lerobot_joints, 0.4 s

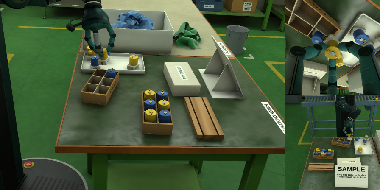R joints -46 -11 112 -36 -112 -59, 295 125 117, 19 11 -98, -15 98 8, 28, tips 0 -23 152, 20 11 152, -19 11 152. Torso joints 842. Base. Camera 570 -986 586, -9 87 -49, 99 14 7
{"j1.pos": -46.3, "j2.pos": -10.8, "j3.pos": 111.5, "j4.pos": -36.5, "j5.pos": -112.0, "j6.pos": -58.5, "grip.pos": 19, "thumb_x.pos": 0.0, "thumb_y.pos": -22.5, "thumb_z.pos": 152.0, "index_x.pos": 19.7, "index_y.pos": 11.4, "index_z.pos": 152.0, "middle_x.pos": -18.9, "middle_y.pos": 10.9, "middle_z.pos": 152.2, "t1.pos": 841.6, "forward.pos": 0.0, "left.pos": 0.0, "turn_left.pos": 0.0}

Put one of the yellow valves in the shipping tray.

{"j1.pos": -40.2, "j2.pos": -7.4, "j3.pos": 104.8, "j4.pos": -38.7, "j5.pos": -111.9, "j6.pos": -73.0, "grip.pos": 9, "thumb_x.pos": 0.0, "thumb_y.pos": -10.4, "thumb_z.pos": 146.8, "index_x.pos": 0.7, "index_y.pos": 6.4, "index_z.pos": 143.1, "middle_x.pos": -1.9, "middle_y.pos": 3.9, "middle_z.pos": 144.2, "t1.pos": 841.7, "forward.pos": 0.0, "left.pos": 0.0, "turn_left.pos": 0.0}
